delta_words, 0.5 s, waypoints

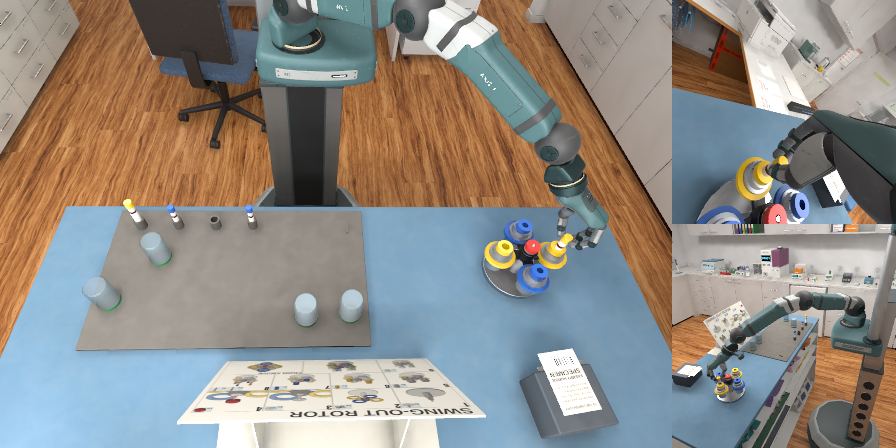R 533 705 464, 5 100 -4, 75 -6 -66, 10, tips 15 33 124, 21 56 125, 4 59 125. Base. Camera 862, 3 83 56, 100 -4 0

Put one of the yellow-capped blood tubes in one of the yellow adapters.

R up 1 open 8t500495500i500504500m500504500 B500500500
